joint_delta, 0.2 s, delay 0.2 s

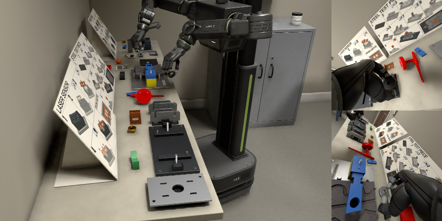R joints 113 64 -116 131 69 -51 45, 451 -169 147, 0 0 -100, 86 51 0, 12, tips 14 22 91, 14 56 92, 5 37 56, -8 35 50, -18 34 45. L joints 118 62 -118 133 60 -68 79, 460 202 156, 0 0 -100, -100 0 0, 33, tips 13 -16 104, 17 -62 105, 4 -61 105, -10 -55 102, -24 -57 92. Torso joints 681. Base. Camera 1083 1339 644, -41 -78 -47, -89 47 0

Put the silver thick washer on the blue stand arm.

R477433516497460489581488t500502499i500496499m500500500r500500499l500500500 L500500500499500500500485t501480495i500513497m500507498r500500500l500500500 B500500500
